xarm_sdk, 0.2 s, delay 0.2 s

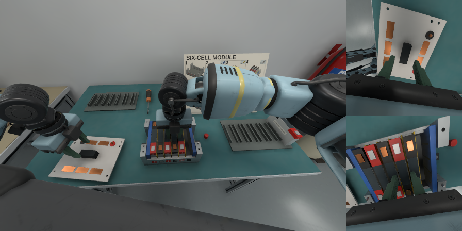R 429 49 94, 1 0 -100, 21 -98 0, 32. L 323 368 95, -1 -1 -100, 100 8 -1, 46. Base. Head 9 48. Camera 185 12 477, 66 11 -74, 16 -99 0
right.set_servo_cartesian([428.8, 48.5, 94.3, 179.9, -0.7, 12.0])
right.set_gripper_position(245)
left.set_servo_cartesian([322.9, 368.2, 94.9, -179.5, 0.3, 94.8])
left.set_gripper_position(354)
base.move(0.0, 0.0, 0.0)
head.move(9.0, 47.7)

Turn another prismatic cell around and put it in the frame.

right.set_servo_cartesian([429.0, 47.5, 103.6, 179.8, -0.7, 11.8])
left.set_servo_cartesian([322.6, 368.4, 95.0, -179.5, 0.3, 94.8])
base.move(0.0, 0.1, 0.0)
